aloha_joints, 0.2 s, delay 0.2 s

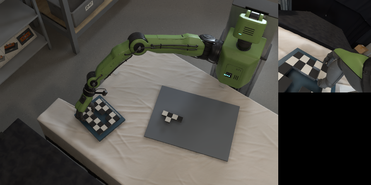R joints -59 121 57 24 142, 535 -618 43, 2 11 -99, 93 -37 -2, 51, tips 15 13 124, 24 78 125, 6 78 125, -10 43 56. Torso joints 512. Base. Camera 1220 29 1753, -46 -23 -86, -42 91 -1
[-1.032, 2.113, 0.991, 0.424, 2.486, 0.53, 0.015, 0.013, 0.124, 0.024, 0.078, 0.125, 0.006, 0.078, 0.125, -0.010, 0.043, 0.056, 0.512, 0.000, 0.000, 0.000]

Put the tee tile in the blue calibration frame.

[-1.031, 2.112, 0.990, 0.425, 2.486, 0.38, 0.016, 0.028, 0.122, 0.024, 0.071, 0.124, 0.006, 0.071, 0.123, -0.010, 0.043, 0.056, 0.510, 0.000, 0.000, 0.000]
